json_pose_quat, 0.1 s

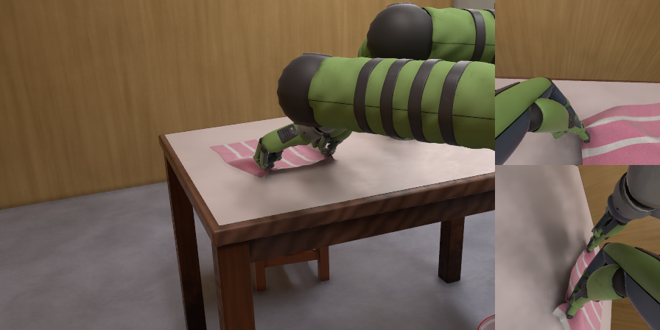R 620 -328 30, 47 -42 -77, 64 77 -3, 1, tips 13 23 147, 16 39 143, 6 39 74. L 719 -212 25, 47 -42 -77, -64 -76 2, 0, tips 20 -36 147, 15 -48 141, 7 -36 67. Camera 176 857 452, 46 -82 -33, -88 -47 -7
{"right": {"position": [0.620, -0.328, 0.030], "rotation": [0.311, 0.316, 0.887, -0.128], "gripper": 0.001, "thumb": [0.013, 0.023, 0.147], "index": [0.016, 0.039, 0.143], "middle": [0.006, 0.039, 0.074]}, "left": {"position": [0.719, -0.212, 0.025], "rotation": [0.125, 0.886, -0.319, 0.313], "gripper": 0.000, "thumb": [0.020, -0.036, 0.147], "index": [0.015, -0.048, 0.141], "middle": [0.007, -0.036, 0.067]}}

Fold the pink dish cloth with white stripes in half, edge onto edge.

{"right": {"position": [0.604, -0.313, 0.051], "rotation": [0.251, 0.329, 0.904, -0.106], "gripper": 0.000, "thumb": [0.016, 0.038, 0.147], "index": [0.018, 0.025, 0.136], "middle": [0.007, 0.039, 0.071]}, "left": {"position": [0.701, -0.196, 0.046], "rotation": [0.106, 0.903, -0.329, 0.255], "thumb": [0.017, -0.052, 0.144], "index": [0.018, -0.033, 0.135], "middle": [0.007, -0.036, 0.065]}}
